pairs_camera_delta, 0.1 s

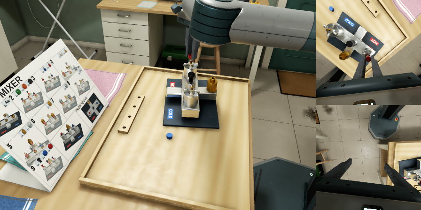R 380 -441 1227, 0 78 62, -42 57 -71, 128. L 130 -196 1068, 0 78 62, -65 -47 60, 20. Base. Camera 687, 0 -78 -63

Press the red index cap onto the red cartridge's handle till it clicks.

R: position x=+0 y=+0 z=+0 | L: position x=-1 y=+1 z=+0 grip=-6 | base forward=+0 left=+0 turn_left=+0.0
